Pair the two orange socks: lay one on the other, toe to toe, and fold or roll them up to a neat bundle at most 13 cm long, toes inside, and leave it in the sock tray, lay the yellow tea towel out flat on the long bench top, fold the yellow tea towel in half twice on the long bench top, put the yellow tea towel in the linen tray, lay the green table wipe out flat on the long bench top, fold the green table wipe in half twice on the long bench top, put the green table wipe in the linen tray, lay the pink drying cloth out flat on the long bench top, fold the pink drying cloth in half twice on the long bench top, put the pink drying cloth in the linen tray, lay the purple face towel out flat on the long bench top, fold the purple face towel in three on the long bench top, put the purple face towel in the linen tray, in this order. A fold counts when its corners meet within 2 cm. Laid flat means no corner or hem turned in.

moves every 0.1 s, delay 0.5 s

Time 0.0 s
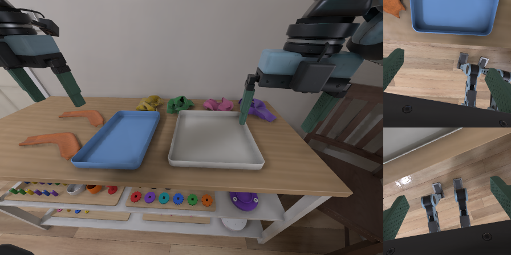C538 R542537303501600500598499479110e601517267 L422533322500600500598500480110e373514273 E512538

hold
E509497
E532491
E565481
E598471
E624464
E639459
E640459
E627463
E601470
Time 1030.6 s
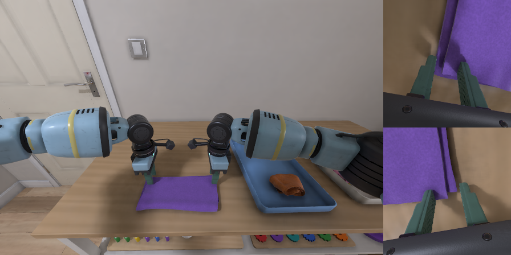C533 R523600328498600492498508600034e588543292 L464603328502599490502490401030e403533287 E500532

R500498499486500500500 L500499501488500500500
R499498498487500500500 L500499500488500500500
R499502497489500499500 L499501499489500500500
R500505497491500499500 L500503498491500500500
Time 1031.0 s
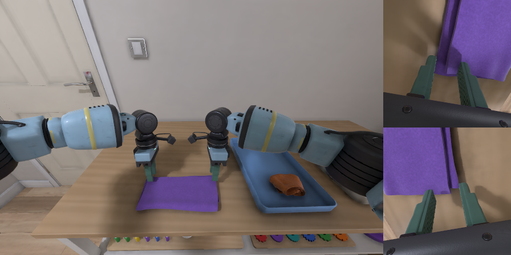C533 R522599328498597475499525597028e581545294 L464602329502596473502473404030e410537290 E500532

R501506499494500500500 L500504496495500500500e507502502
R501506500 L500502496
R500505500 L500500495
R500505499 L500501495
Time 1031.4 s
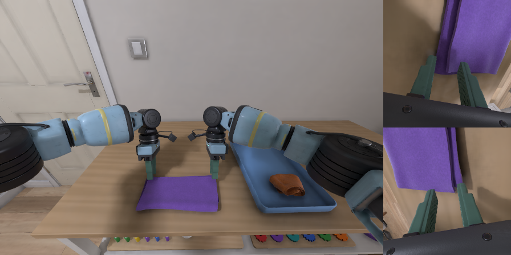C533 R522598327498590456499544590028e574547295 L464601329502590456502456410030e418541293 E500532

R500503498 L500500496
R501501496 L500499496
R501500495 L500499497
R500500496 L500500497
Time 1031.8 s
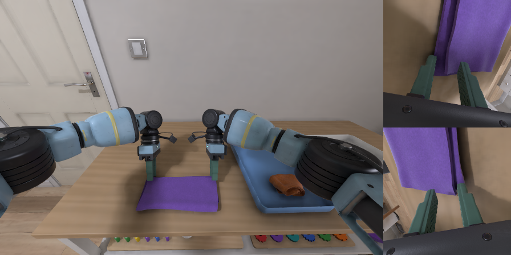C533 R522601327498587450499550587028e571550295 L464603328502587450502450413030e418542293 E500532

R500500498 L500500498
hold
hold
hold
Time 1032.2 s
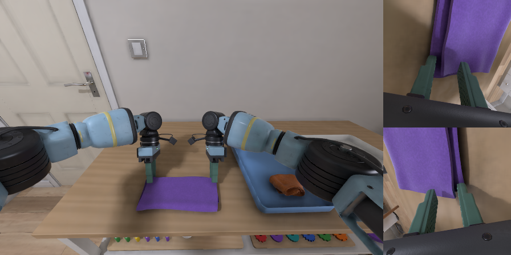C533 R523602325498587450499550587028e573550295 L464603326502587451502451413030e417541293 E500532

R500501500499500500495 L500500501500500500493
R499501500497500500491 L500500502500500500489
R499502501496500500500 L500501502
R500502501496500500495 L500502502500500500495
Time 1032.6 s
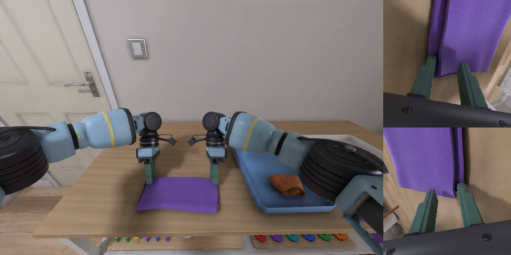C533 R523602325498587450499550587028e573550295 L464603325502587451502451413030e416541293 E500532

R500501501496500500500 L500501502
R500501501496500500496 L500501502500500500496
R499501501 L500501502
R500502502500499499497 L500502502500500500497
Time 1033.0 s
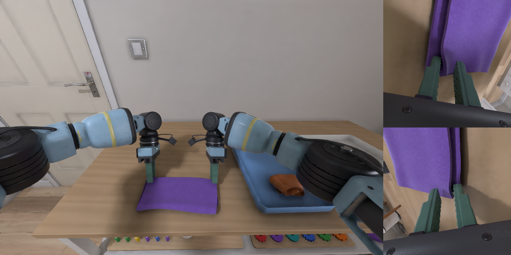C533 R522602325498585447499553585014e571551295 L464603326502587451502451413014e417541293 E500532

R500501502
R500501502500500500495 L500501502500500500495
R500502503 L500501502
L500502502
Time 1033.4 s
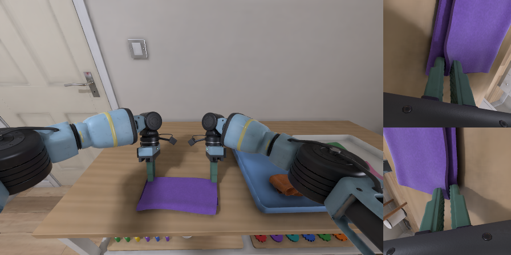C533 R522603325498582443499557582005e568552295 L464604327502587451502451413005e418542293 E500532

R500502502
hold
hold
hold
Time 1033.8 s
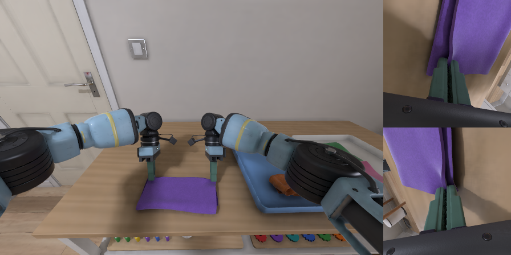C533 R522603327499582443498557582003e566552295 L464604328502587451502451413003e418542293 E500532

R500499499502500500500 L500498499
R500496498504500500500e513493501 L500495499501500500500
R501493498505500500500 L500493498503500500500
R500492497506500500500 L500491496504500500500
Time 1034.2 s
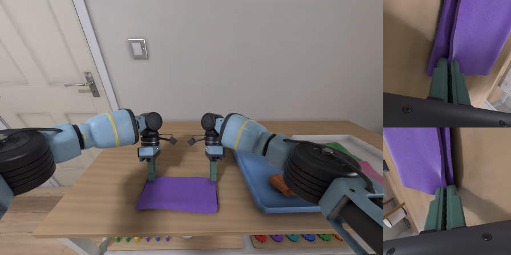C533 R522603327499582443498557582003e565553295 L464604328502587451502451413003e419543294 E500532

R500490497507500500500 L500490497504500500500
R500490496507500500500 L501491497504500500500e492488497
R499490496507500501500e516490498 L500491497505500500500
R500490496507500501500 L500491496505500500500
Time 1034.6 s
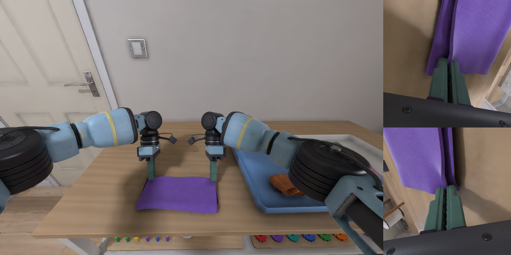C533 R522601326499585447498553585003e569550295 L464602327502588452502452412003e417541293 E500532

R500489496507500500500 L500490497506500500500
R500494495506500500500 L500494496505500500500
R499494497505500500500 L500494498504500500500
R499496498504500500500 L499497498502500500500
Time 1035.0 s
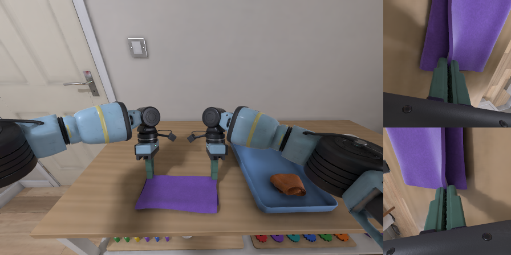C533 R522596324499590457498543590003e577546294 L464597325502591459502459409003e413536291 E500532

L499498499501500500500
R500499500
hold
L500500500
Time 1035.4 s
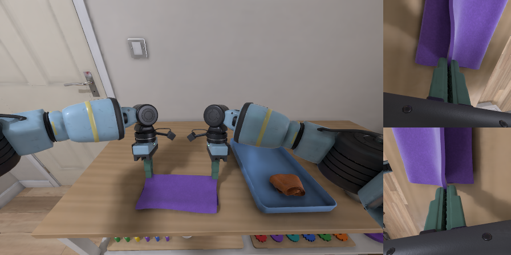C533 R522594322499593464498536593002e581543294 L464595324502594465502465406003e409532289 E500532

hold
R500499500 L500499499
R500495497502500500500 L500495497503500500500
R500489494505500500500 L500490494505500500500
R500483491508500500500 L499485490507500500500
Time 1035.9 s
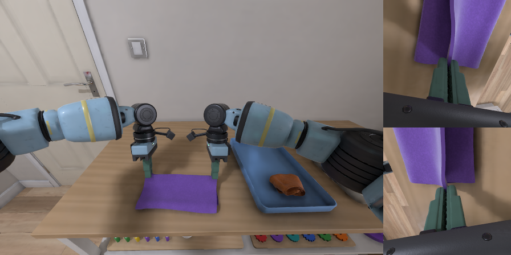C533 R522593322499594466498534594002e582542293 L464594324502594466502466406003e408532289 E500532

R499479490509500501500 L499481489508500500500
R499477492509500501500e512482495 L500478491509500500500
R500475495509500500500 L500477493509500500500
R500474497509500500500 L500477495509500500500
R500473499508500500500 L499477498509500500500
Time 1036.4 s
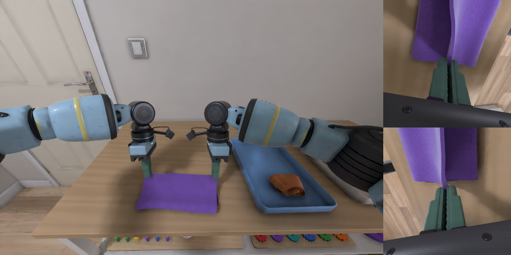C533 R522589320499596473498527596002e585539292 L464591321502596472502472404003e404528287 E500532

R500474500508500500500 L500476499509500500500
R500474501508500500500 L499475499508500500500
R499474501508500500500e503481495 L499475500508500501500
R499474502507500500500 L499475502507500501500
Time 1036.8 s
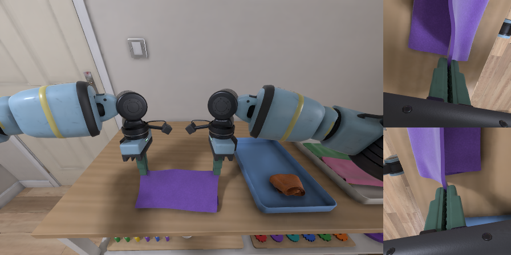C533 R522577317498599488498512599002e590532290 L463580318502599487502487401002e399522282 E500532

R499474506506500500500 L499476505506500500500
R500477509505500500500 L498478508504500500500
R499476513504500500500 L499476512504500500500
R499477515504500500500 L500477513504500500500
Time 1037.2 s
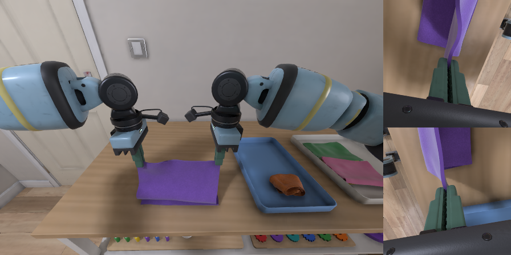C533 R522568318498600498498502600002e591526289 L463571318501600498502498400002e396517279 E500532

R499480518505500500500 L500480516505500500500
R500483521505500500500 L499484519505500500500
R500489524505500500500 L498489523505500500500
R499494527505500500500e490496499 L497493526505500500500e510499502
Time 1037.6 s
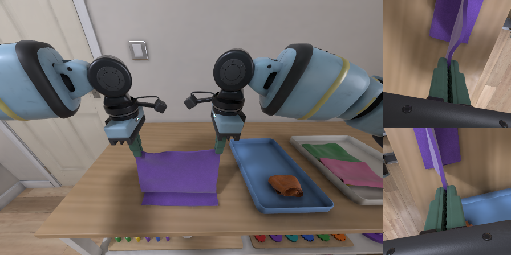C533 R521559322498600505498495600002e590522288 L463562322501600505503505400002e397514278 E500532

R499497528505500500500 L498496527504500500500
R499498527504500500500 L499497527504500501500
R499500527504500501500 L501500527505500500500
R501508526504500500500 L501507526504500500500
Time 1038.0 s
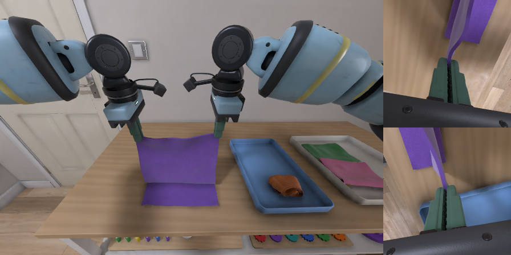C533 R521551330498599512498488599002e586519289 L462555330501599512503512401002e399512279 E500532

R501513524504500500500 L500512524503500500500
R500516521503500500500 L499515522503500500500e507506506
R500519520503500500500 L499517520503500500500
R500519519503500500500 L499517520504500500500
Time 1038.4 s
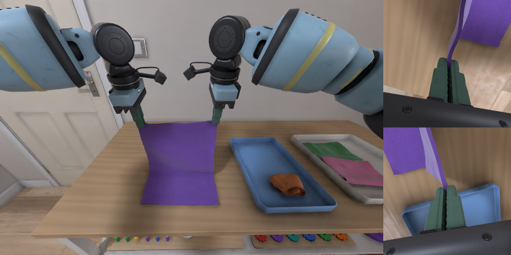C533 R521548341498598517498483599002e580516289 L462552341501598518502518402002e405510280 E500532

R500519518503500500500 L500519520
R500517519503500500500 L501519520503500500500
R499516520e490506503 L501518520
R499515522502500500500 L499516521502500500500
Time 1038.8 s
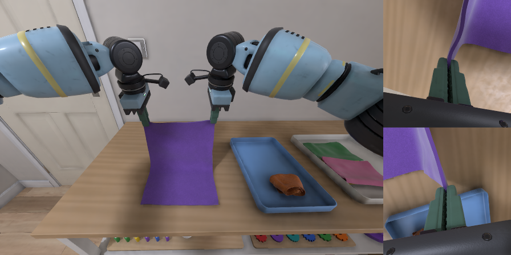C533 R521555351498598521498478598002e577520291 L462558351501598521502521402002e408513284 E500532

R499516522 L499515521502500500500
R500520521502500500500 L499519521
R500517521 L500517521502500500500
R501519519502501500500 L500519518502500500500
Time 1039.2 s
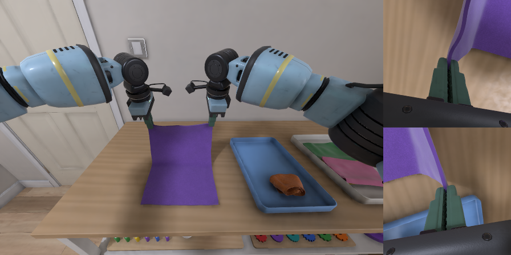C533 R521564360498597524498476597002e574526293 L462567360501597524502524403002e412519287 E500532

R500521514 L499522514
R499522510502500500500 L499524510
R499518506 L500519506501500500500
R500513502 L500512502
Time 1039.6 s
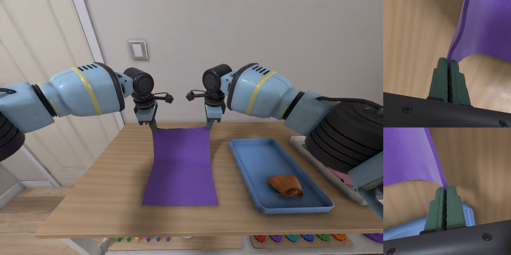C533 R521573369498596526498474596002e567531294 L461575369501597526502526403002e418525291 E500532

R500506500 L500505500
L499502500
hold
hold
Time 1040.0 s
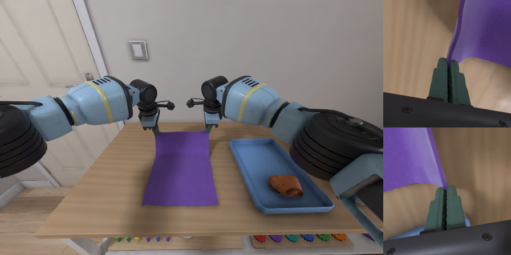C533 R521582374498596528498472596002e563536295 L461585374501596527502527404002e421531293 E500532

hold
hold
hold
hold
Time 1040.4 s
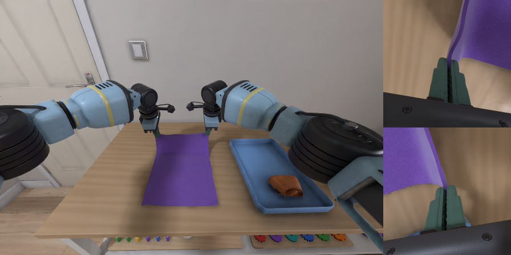C533 R521583374498596528498472596002e563537295 L461586374501596527502527404002e420532293 E500532

hold
R500500496 L500500497501500501500
R500500491502500500500 L500500493502500501500
R500500487503500500500 L500500489503500500500
R500500485503500500500 L500500487504500499500
R500500483504500500500 L500501487504500500500
R500501483504500501500 L500501487504500500500
R500504484504500501500 L501503486504500500500
R500508485504500500500 L500506486505500500500
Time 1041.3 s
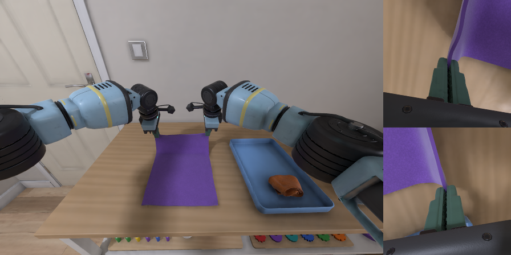C533 R521583371498595530498470595002e569537295 L461586372500596529502529404002e416531292 E500532

R500511487505500500500 L500510488505500500500
R500512489505500500500 L500512490505500500500
R500512490504500500500e511502498 L500513490505500500500e490500496
R499512490504500500500 L500512489504500500500
